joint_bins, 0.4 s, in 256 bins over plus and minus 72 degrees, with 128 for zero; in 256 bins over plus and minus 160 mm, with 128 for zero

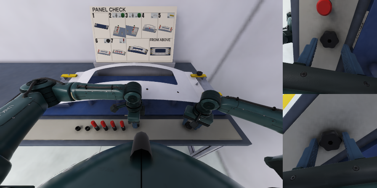R joints 50 65 -70 124 67 -85 86, 347 -262 11, 1 0 -100, 47 88 0, 49. L joints 75 23 -91 112 75 -89 -2, 352 30 45, 0 0 -100, 100 -3 0, 49. Torso joints 360. Base. Head 0 46. Camera 110 0 494, 70 0 -72, 0 -100 0

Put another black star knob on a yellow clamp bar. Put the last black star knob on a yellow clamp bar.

128 128 128 128 128 128 128 21 124 128 123 125 122 134 138 21 128 128 128 128 128 128
